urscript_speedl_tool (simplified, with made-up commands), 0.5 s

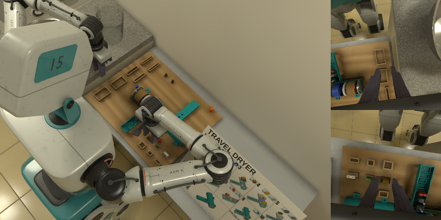R 29 1236 516, 0 100 0, -69 0 72, 34. L -185 1123 754, 0 100 0, -69 0 73, 28. Base. Camera 1279, 7 89 46, 100 -7 0

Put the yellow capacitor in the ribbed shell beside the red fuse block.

right: speedl(in_tool([0.000, 0.000, 0.013, 0.00, 0.00, 0.00]), a=5)
right: rq_move(255)
left: speedl(in_tool([0.000, 0.000, 0.000, 0.00, 0.00, 0.00]), a=5)
left: rq_move(200)
set_base([0.000, 0.000, 0.000])
